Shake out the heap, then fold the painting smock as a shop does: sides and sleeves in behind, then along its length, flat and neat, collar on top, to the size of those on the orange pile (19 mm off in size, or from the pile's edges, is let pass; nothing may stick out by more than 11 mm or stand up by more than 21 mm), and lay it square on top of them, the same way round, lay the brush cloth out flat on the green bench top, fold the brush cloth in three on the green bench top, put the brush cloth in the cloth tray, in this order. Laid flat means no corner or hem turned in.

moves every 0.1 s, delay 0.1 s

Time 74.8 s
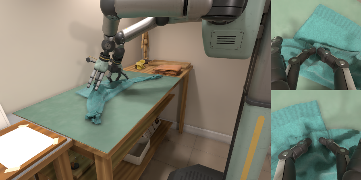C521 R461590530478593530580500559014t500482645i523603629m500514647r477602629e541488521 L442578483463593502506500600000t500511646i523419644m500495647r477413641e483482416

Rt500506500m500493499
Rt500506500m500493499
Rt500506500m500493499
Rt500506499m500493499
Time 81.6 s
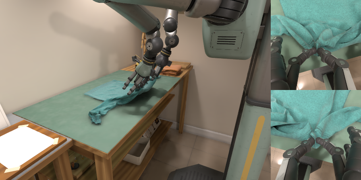C521 R527574491459591506516500599000t500489646i523578645m500507648r477577645e563471549 L506574450472591531574500567000t500512646i523419644m500496647r477413641e477473384

R516521493501495503500 L516521491502505502500
R516522493500495502500 L515521491503504502500
R514520493500496503500 L514519493503504501500
R510513495 L510512495501503501500e500515491
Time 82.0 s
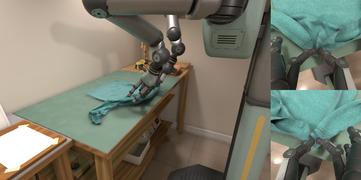C521 R534584487455589504508500600000t500489646i523578645m500507648r477577645e561481549 L512583446472589536579500561000t500512646i523419644m500496647r477413641e477483382

R505504497500499501500
L502499500
R501499500
hold
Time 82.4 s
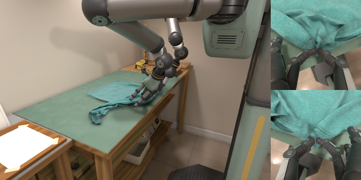C521 R536587486453588503506500600000t500489646i523578645m500507648r477577645e561486549 L514587445472588538581500559000t500511646i523419644m500496647r477413641e477487380

hold
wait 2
R500499499
hold
hold
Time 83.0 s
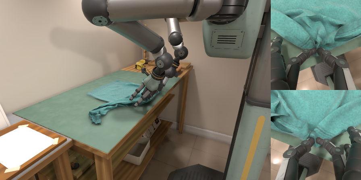C521 R536587486453588503506500600000t500489646i523578645m500507648r477577645e561486549 L514586445472588538581500559000t500511646i523419644m500496647r477413641e477487380

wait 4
L501500500
hold
L501499500
hold
hold
hold
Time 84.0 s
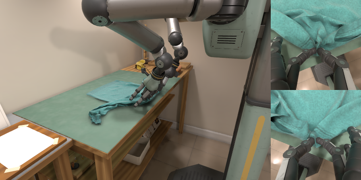C521 R536587486453588503506500600000t500489646i523578645m500507648r477577645e561486549 L514587445472588538581500559000t500511646i523419644m500496647r477413641e477487380

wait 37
R501505502 L499505499e501512486
R500510503 L497510498e503522476
R500507502 L498508498
hold
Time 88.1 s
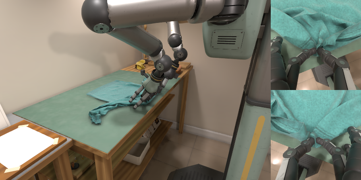C521 R536590487453588503506500600000t500489646i523578645m500507648r477577645e563488551 L513589445472589537581500559000t500511646i523419644m500496647r477413641e477492376

L501499500
hold
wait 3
Rt500527483i500502499m500460470r500503499 Lt500472483i500499499m500536472r500496497
Rt500508493i500512494m500484488r500511495 Lt500491493i500490494m500513489
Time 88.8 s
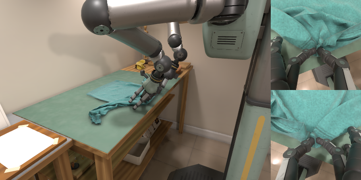C521 R536590487453588503506500600000t500489646i523578645m500507648r477577645e564488551 L513590444472588538581500559000t500511646i523419644m500496647r477413641e478493374

Rt500485499i500514492m500515498r500520488 Lt500515499i500486492m500483499r500489492
Rt500477499i500517489m500527499r500518488 Lt500523499i500487491m500472500
Rt500474500i500513491m500530500r500513491 Lt500527500i500488491m500469501
Rt500483500i500511492m500520501r500509493 Lt500517500i500490492m500481501
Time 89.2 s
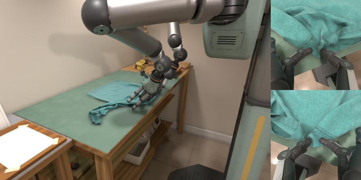C521 R536590487453588503506500600028t500476645i523593636m500521646r477596635e564488551 L513590444472588538581500559028t500524645i523406636m500478646r477405636e478493374

Rt500493500i500507494m500507500 Lt500507500m500493500r500496496
Lr500496496
Rm500499500 Lm500501500
Rt500504500i500501499m500494500r500500499 Lt500498500m500504500r500495496
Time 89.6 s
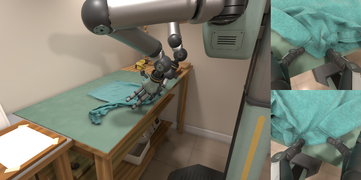C521 R536590487453588503506500600051t500465645i523599632m500534646r477601631e564488551 L513590444472588538581500559051t500535645i523397629m500466646r477403634e478493374

Rt500507499i500499501m500489498r500497503 Lt500494499i500503503m500509499r500497498
Ri500496503r500494505 Lt500494499i500507506m500509499r500502501
Ri500496503m500495499r500495504 Li500508506m500506499r500505504
Rt500503500m500499501 Lt500503501i500498498m500494501r500496496
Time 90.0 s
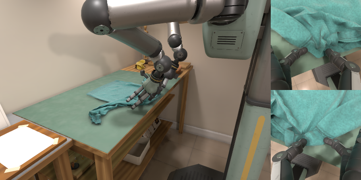C521 R536590487453588503506500600036t500471644i523596635m500524645r477596635e564488551 L513590444472588538581500559039t500531644i523401633m500474646r477403634e478493374

Ri500498501r500499500
Ri500499500m500501501r500502498
hold
Ri500502498r500501499
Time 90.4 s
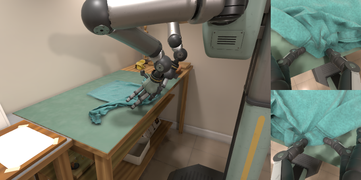C521 R536590487453588503506500600035t500473644i523593637m500525646r477595636e564488551 L513590444472588538581500559048t500534645i523398630m500468647r477398630e478493374

Rt500500501i500504498r500501499 Li500499499
Ri500504497r500502499
Ri500503498r500503498
Ri500502498r500502498
Rt500501500i500503498r500502498
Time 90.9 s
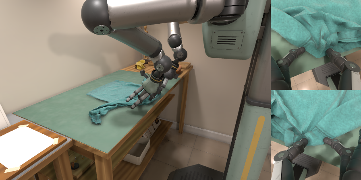C521 R536590487453588503506500600035t500473645i523597634m500525646r477598633e564488551 L513590444472588538581500559049t500534645i523397629m500467647r477398629e478493374

Rr500503497
hold
Ri500501499r500505496
hold
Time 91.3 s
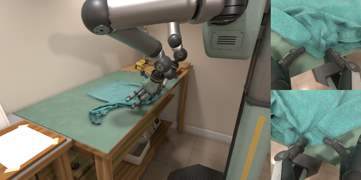C521 R536590487453588503506500600034t500473645i523600632m500525646r477596635e564488551 L513590444472588538581500559049t500534645i523397629m500467647r477398629e478493374

hold
R505488500i500502498 L503488497
R509477500 L506478496e499489502
R508480500t500498500i500504496m500502501r500502498 L513481503501502499500e502520491
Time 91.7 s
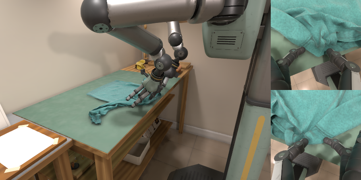C521 R537587487453588503506500600034t500473645i523599633m500525646r477601631e563487551 L513586444472588538581500559049t500534645i523397629m500467647r477398629e477492375

R506488499t500494500m500506501 L512489506501502498500e511554478
R504492499t500492500i500503498m500508500 L499494497500500500500e519566470
R503492496m500506500r500503497e501504501 L490495491499498502500e519549472
R503494493499499499500i500504496r500503497e512529510 L493498492
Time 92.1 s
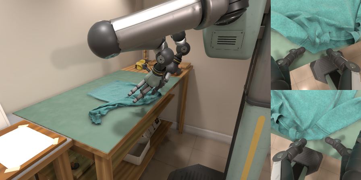C521 R539582487453588503506500600045t500468645i523600632m500531647r477600631e562481549 L515582444474589539581499558049t500534645i523397629m500467647r477398629e482509367

R503493496e521546515 Le503506497
R503493506501501500500i500502498e525548514
R502495507e518531508
R502499503
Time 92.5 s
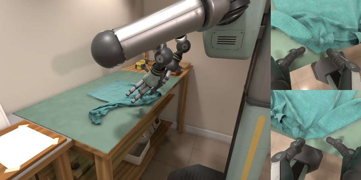C521 R539579487454589502506501600049t500466645i523602629m500532647r477600631e569497554 L514581443473589538581499559049t500534645i523397629m500467647r477398629e485515363

hold
hold
hold
hold
